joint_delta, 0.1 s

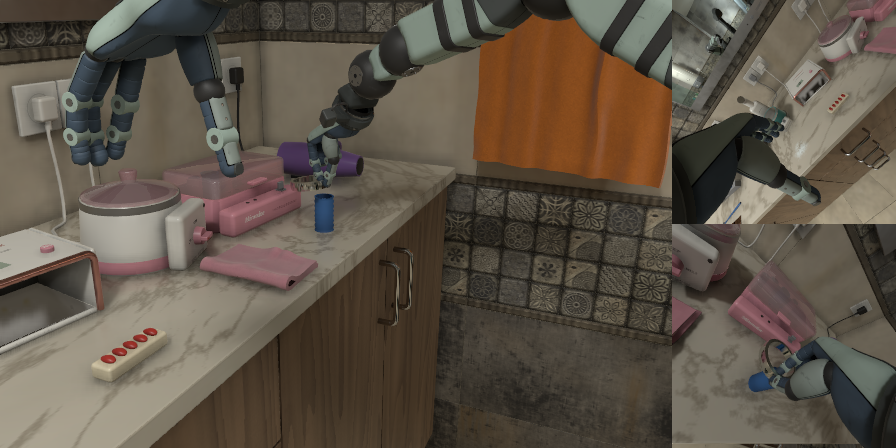R joints 126 18 -5 65 10 -22 -2, 666 -416 96, 0 -1 -100, 91 -41 0, 0, tips 13 34 103, 14 47 105, 5 38 53, -8 36 47. L joints 163 26 43 109 53 -22 -13, 491 163 278, 0 0 -100, -100 0 0, 81, tips 13 10 103, 18 -89 104, 3 -89 105, -11 -90 102. Torso joints 685. Camera 218 477 370, 41 -85 -33, -90 -43 0

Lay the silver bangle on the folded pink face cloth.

R522451525560533527541500t503514495i502487495m500500500r500500500 L500501500501500500500500
